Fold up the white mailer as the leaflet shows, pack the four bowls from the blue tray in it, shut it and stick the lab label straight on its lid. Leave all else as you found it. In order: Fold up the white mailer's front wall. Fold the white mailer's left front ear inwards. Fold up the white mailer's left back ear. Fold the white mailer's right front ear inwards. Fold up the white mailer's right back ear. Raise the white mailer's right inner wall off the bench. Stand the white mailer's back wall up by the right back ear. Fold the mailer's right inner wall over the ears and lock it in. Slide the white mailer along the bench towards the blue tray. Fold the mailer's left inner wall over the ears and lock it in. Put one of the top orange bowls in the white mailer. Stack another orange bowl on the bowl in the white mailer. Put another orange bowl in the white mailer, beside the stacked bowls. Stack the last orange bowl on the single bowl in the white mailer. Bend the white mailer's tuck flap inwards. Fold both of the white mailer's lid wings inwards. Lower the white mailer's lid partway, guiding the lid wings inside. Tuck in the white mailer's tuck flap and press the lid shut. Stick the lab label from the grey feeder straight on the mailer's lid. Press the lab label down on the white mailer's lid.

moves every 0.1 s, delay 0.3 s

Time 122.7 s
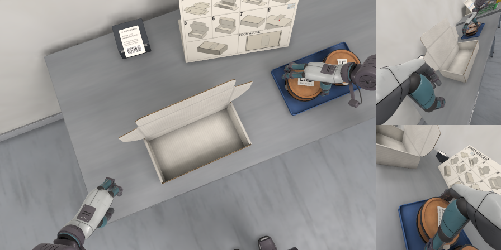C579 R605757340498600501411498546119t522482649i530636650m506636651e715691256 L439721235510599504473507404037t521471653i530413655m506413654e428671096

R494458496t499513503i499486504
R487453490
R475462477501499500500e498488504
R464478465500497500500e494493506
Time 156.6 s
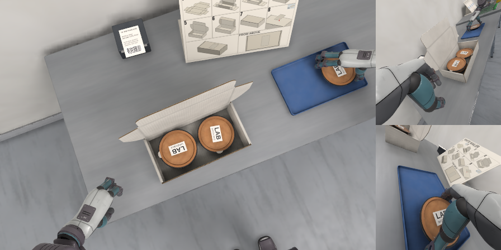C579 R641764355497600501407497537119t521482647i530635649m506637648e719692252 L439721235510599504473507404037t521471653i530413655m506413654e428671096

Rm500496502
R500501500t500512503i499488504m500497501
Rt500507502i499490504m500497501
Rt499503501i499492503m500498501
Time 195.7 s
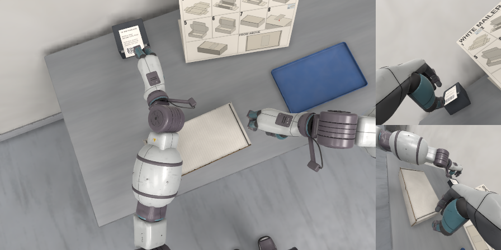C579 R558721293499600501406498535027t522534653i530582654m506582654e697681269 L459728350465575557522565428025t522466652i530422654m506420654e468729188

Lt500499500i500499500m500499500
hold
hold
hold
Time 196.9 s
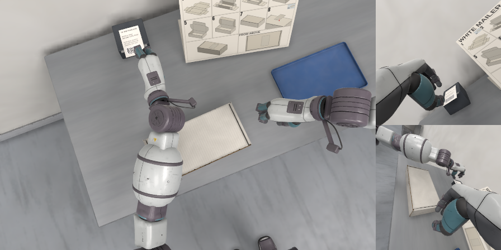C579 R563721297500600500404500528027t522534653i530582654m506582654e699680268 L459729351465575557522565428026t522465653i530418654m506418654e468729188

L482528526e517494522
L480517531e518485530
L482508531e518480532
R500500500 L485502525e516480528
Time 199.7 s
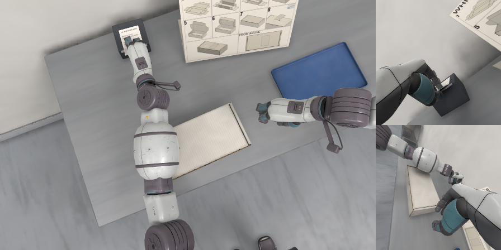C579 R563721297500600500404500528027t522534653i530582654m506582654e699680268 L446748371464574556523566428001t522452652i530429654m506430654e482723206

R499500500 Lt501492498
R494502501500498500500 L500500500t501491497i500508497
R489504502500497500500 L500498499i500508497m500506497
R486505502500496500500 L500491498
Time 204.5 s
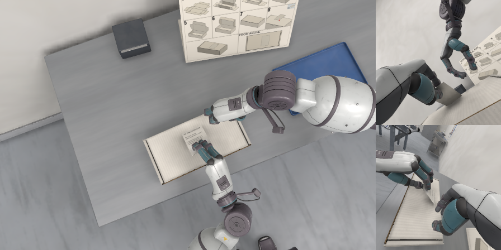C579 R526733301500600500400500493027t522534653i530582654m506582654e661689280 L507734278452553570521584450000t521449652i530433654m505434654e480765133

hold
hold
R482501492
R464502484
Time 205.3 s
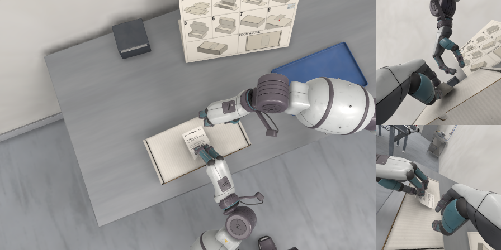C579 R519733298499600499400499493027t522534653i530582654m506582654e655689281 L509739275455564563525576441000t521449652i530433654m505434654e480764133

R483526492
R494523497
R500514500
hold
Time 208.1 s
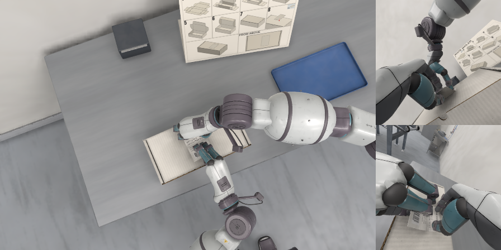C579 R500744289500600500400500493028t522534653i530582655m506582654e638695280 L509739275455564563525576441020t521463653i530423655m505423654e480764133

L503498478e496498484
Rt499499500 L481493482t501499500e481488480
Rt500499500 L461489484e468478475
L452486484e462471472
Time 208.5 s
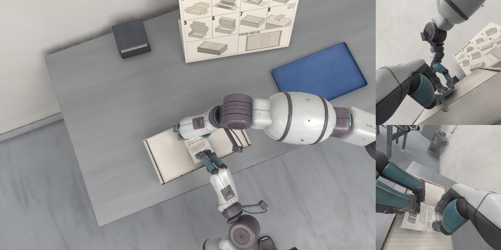C579 R501744289500600500400500493028t520534654i530581654m506582654e638695280 L512739267455563563525577441019t521462653i530423655m505423655e481765129

L452486484e463468470
Ri500501500 L453485484e464465469
L453485484e466462469
L453485484e467459468
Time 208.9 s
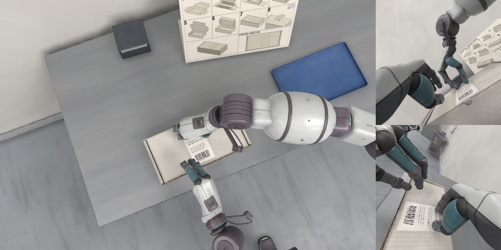C579 R500744289500600500400500493028t521534653i530581654m506582654e638695280 L494733259455564563525576441018t521462653i530423655m505423655e465754115

Rt500499500 L458487487e473461472
L476493493
L492498498
Ri501501501
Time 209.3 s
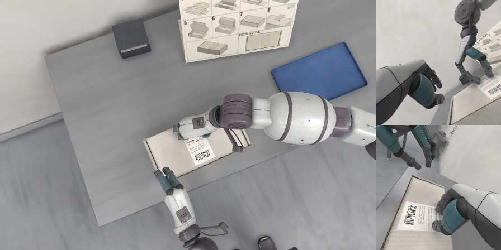C579 R501744289500600500400500493028t521534653i530582654m506582654e638695280 L476728253455564563525576441018t521462653i530423655m505423655e454741105

hold
R500502502
R498503506
R497500509t500501500
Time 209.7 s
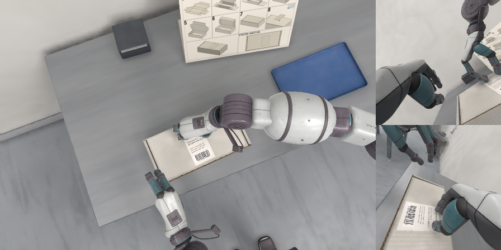C579 R501744290499600500400499493028t521534653i530582655m506582654e638695280 L472726252455564563526576441018t521462653i530423655m505423655e451735101

R498493508t500501500i499501500
R501486500
R508483483e510489503
R514488468e518493502
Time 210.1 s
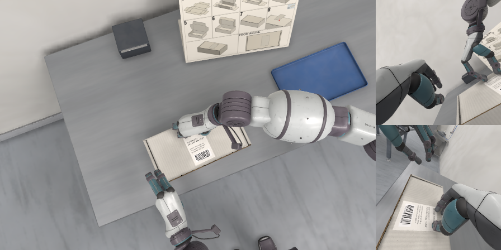C579 R500744292500600499400500493028t521534653i530582655m506582654e637694280 L472727252455564562526576441018t521462653i530423655m505423655e451735101

R517494461e520497501
R516501462
R514510469
R510516477
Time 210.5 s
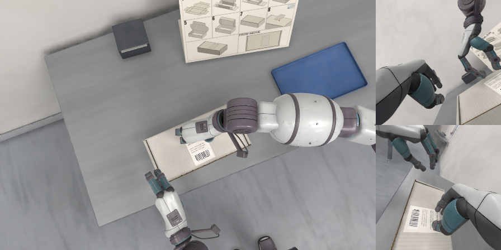C579 R504738281500600500400500493028t521534653i530582655m506582654e643691281 L472726252455564563526576441018t521462653i530423655m505423655e451735101

R505511487
R502503496
hold
hold
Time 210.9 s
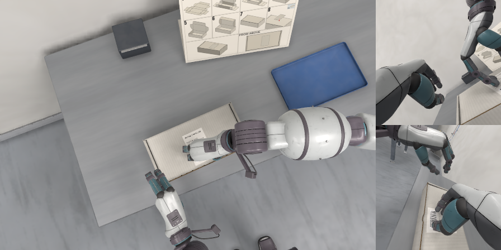C579 R509743271500600500400500493028t521534653i530582655m506582654e648694280 L472727252455564563526576441018t521462653i530423655m505423655e451735101

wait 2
R500504498
R501510495
R502511495
R502508498
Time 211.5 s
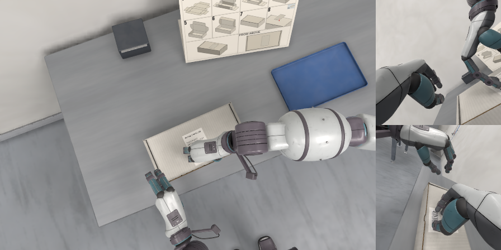C579 R509743271500600500400500493028t521534653i530582655m506582654e648694280 L472727252455564563526576441018t521462653i530423655m505423655e451735101

R501507500
hold
R499506505t501499500i501499500
R496505511
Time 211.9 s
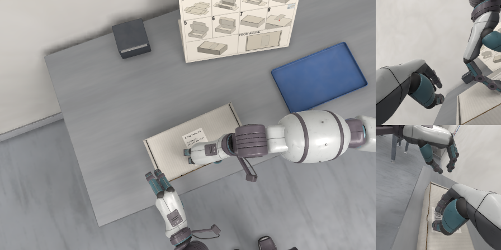C579 R510745270499600500400499493027t521535653i529582655m506582654e649696279 L472726252455564563526576441018t521462653i530423655m505423655e451735101

R494505517
R493505518
R493505518t498500500 L500501501
R493505518t497500500i499502500
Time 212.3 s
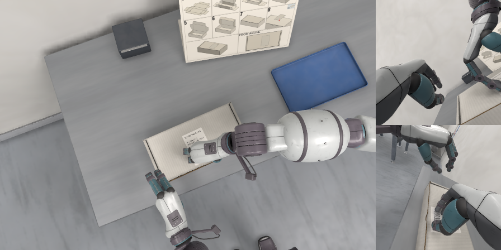C579 R508745272500600499400499493027t523534653i531580655m506582654e647696279 L472726252455564563526576441018t521462653i530423655m505423655e451735101

R493505519
R493505519t496500500i499503500
R493505518
R493506518t496501500m500501501
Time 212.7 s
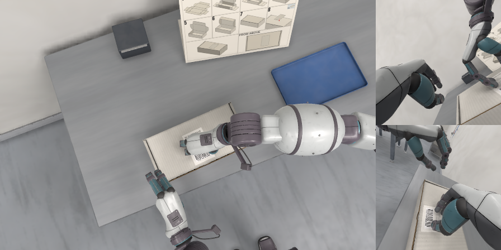C579 R505745279500600499400500493027t524534653i530580654m506582654e644696280 L473726252455564563526576441018t521462653i530423655m505423655e451735101

R493506519501500500500t495501500
R493505519
R495506514i500501501
R498506507
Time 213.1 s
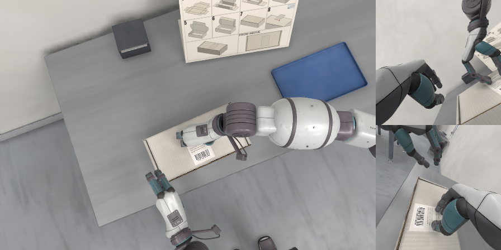C579 R502745285500600499400500493028t523534653i529582654m506581654e640696280 L473726252455564563526576441018t521462653i530423655m505423655e451735101

Rt497500500
hold
hold
R506494502t499495500i500506501m500504500 L494498501t500504500i500496500m500496500
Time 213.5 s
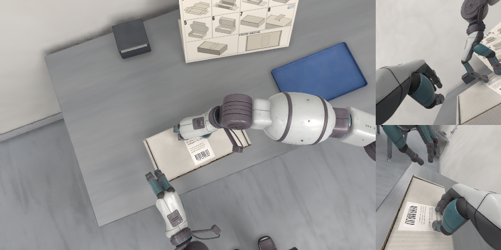C579 R501745289500600499400500493027t520535653i530581655m506582655e638696280 L473726252455564563526576441018t521462653i530423655m505423655e451735101

R514477502t499491500i500511501m500507500 L487494500t500507500i500493500m500492500
R525467499500502501500t501489500i500511500m500509500e528484504 L484491499t500510500i500490500m500490500
R535469493500505503500t502489500i500509499m500510500e541486502 L485489498t500511500i500489500m501489500
R541475491500507504500t502490500i500508499m500510500 L485489498t500511500i500489500m501489500
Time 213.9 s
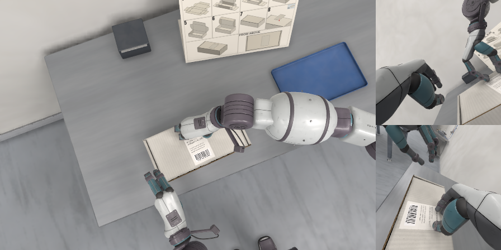C579 R502743290500600500400500493033t519532653i530585655m506584655e639695280 L471726252455564562526576441022t521464653i530421655m505421654e450735100

R542478491500507504500 L484489499t500511500i500489500m500489500
R542480492500507503500 L483491500t500508500i500492500m500492500e490482494
R542481492500507503500 L483492500e491482495
R542480491499507503500 L483491499
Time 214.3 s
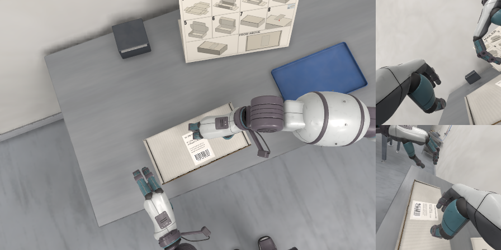C579 R519729287495600501400495502060t521518653i530599655m506598655e660690280 L463721251455564563525576441053t521478653i530405655m506405655e446726097

R542480490499506503500 L484491499
R542479491499506504500 L483490499
R541480491500507503500e546489484 L484491499
R530486494500505502500e532490488 L489493499
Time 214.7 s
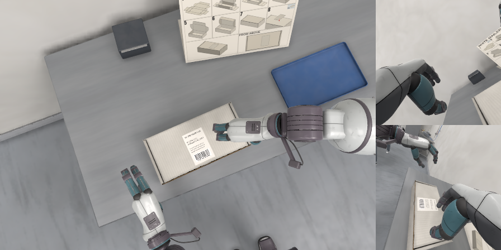C579 R537720283490599502401489512062t521517653i530600655m506599655e681687275 L456717251455564563526576441061t521483653i530401655m506401655e442719095

R513494497 L495497499
hold
hold
hold
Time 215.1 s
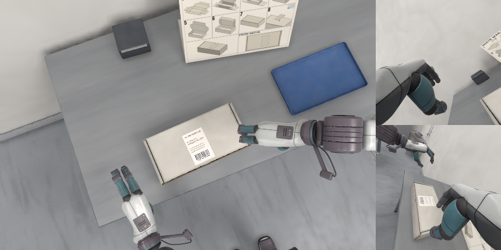C579 R549714280486599503403485519062t521517653i530600655m506599655e695684270 L451714250455564563526576441061t521483653i530401655m506401655e440714093

hold
hold
hold
L500500500
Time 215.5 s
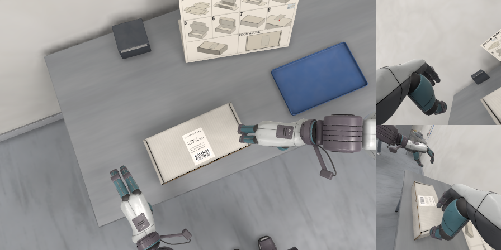C579 R549715280486599503403486519062t521517653i530600655m506599655e694684270 L451714251455564562526576441061t521483653i530401655m506401655e440714093

hold
hold
hold
hold
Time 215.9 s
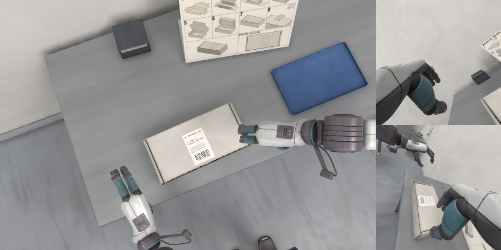C579 R549715280486599503403486519062t521517653i530600655m506599655e694684270 L451714251455564562526576441061t521483653i530401655m506401655e440714093

hold
hold
hold
hold
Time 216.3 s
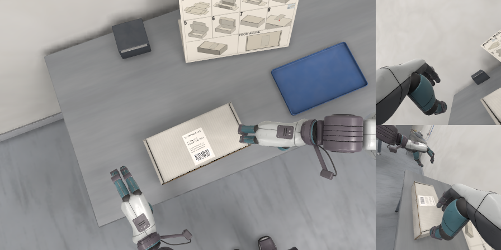C579 R549715280486599503403486519062t521517653i530600655m506599655e694684270 L451714251455564562526576441061t521483653i530401655m506401655e440714093

hold
hold
hold
hold
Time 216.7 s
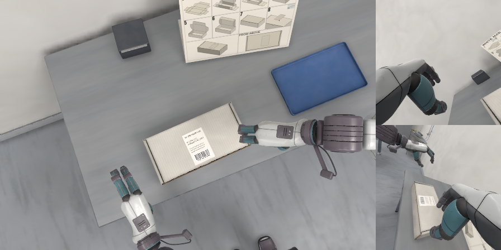C579 R549715280486599503403486519062t521517653i530600655m506599655e694684270 L451714251455564562526576441061t521483653i530401655m506401655e440714093

done
